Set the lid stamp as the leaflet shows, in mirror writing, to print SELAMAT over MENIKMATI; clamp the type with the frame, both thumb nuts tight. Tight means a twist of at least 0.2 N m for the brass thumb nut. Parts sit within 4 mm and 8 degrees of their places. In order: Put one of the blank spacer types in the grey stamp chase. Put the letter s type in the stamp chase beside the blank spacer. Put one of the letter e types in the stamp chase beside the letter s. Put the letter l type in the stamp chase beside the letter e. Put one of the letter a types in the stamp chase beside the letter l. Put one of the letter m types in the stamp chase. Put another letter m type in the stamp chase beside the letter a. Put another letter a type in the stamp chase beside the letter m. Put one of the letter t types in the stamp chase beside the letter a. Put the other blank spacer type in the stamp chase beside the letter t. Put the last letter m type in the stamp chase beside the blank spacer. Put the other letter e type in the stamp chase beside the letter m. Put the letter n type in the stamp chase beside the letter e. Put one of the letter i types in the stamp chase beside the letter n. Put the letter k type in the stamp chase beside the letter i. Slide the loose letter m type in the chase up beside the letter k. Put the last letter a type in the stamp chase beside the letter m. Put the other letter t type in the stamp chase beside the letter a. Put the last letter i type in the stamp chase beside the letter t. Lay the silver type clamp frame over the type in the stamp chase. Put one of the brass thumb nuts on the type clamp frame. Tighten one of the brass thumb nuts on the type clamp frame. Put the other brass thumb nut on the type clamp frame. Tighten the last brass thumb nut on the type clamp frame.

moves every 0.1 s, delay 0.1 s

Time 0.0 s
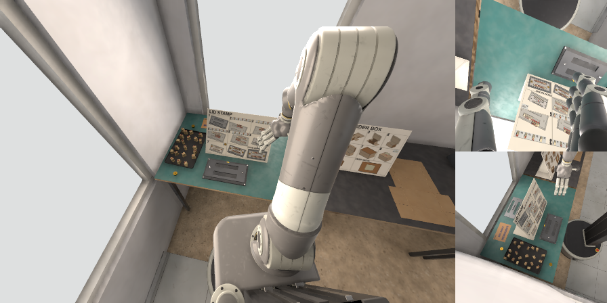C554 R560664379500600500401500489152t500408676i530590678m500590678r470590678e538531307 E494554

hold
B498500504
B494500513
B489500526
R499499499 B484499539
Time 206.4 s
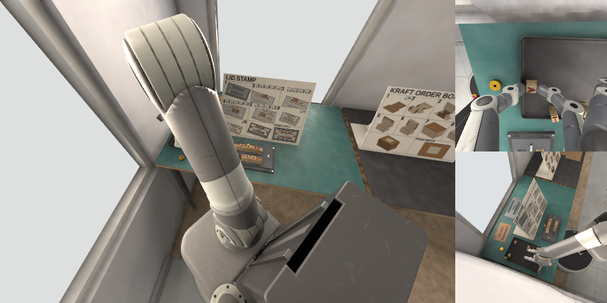C554 R446659379500600500525500597018t500478676i530624658m500520678r470625657e478530307 E458554

R501498500t500501500m500498499
R500497500t500503498i500499500m500493497r500498502
R500491500t500507497i500496504m500488495r500493506
R500484500t500509496i500492507m500485494
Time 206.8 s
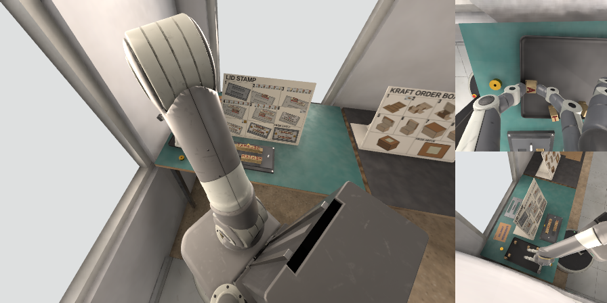C554 R446657379500600500525500597016t500479675i530621661m500518678r470623659e479529306 E458554

R501477499i500492507r500492506
R503474499t500509497i500491506r500492506
R511480497i500493505r500492506
R520489494499499500500i500496503r500492505
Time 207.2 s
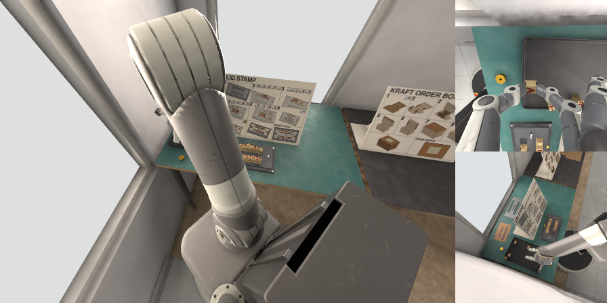C554 R448647378500600500525500597015t500479675i530608670m500518678r470613666e485526302 E458554

R534496490498499500500r500492505
R545499486498499500500i500501499r500492505
R553500484497499500500r500492505
R558500482497498500500r500492504
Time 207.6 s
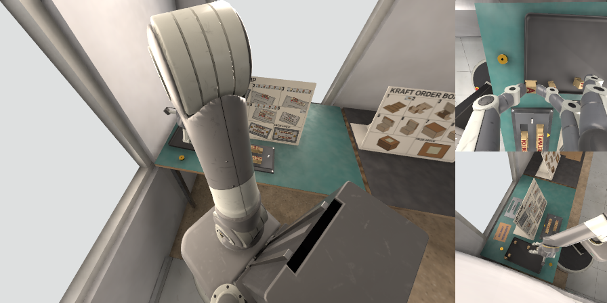C554 R463646373499600498524502597015t500480675i530607671m500518678r470605672e495523296 E458554

R561500481497498500500i500497501
R561500481497498500500i500496502r500496502
R558500482497498500500i500495503r500496502
R555500483497499500500i500494503
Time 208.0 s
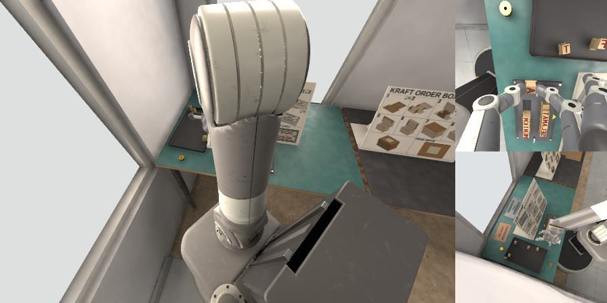C554 R490646365498600494521506598015t500480675i530604672m500518678r470597675e506521288 E458554

R546501485497499499500
R535504489
R522511494498499499500i500497501
R512516497i500497501
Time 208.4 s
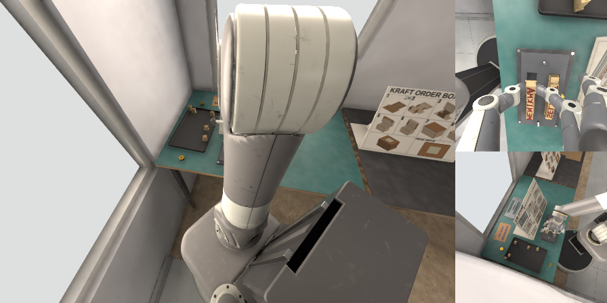C554 R509649359497600491519509598015t500480675i530598675m500518678r470595677e509521286 E458554

R504516499
R501513499
R501507500
hold
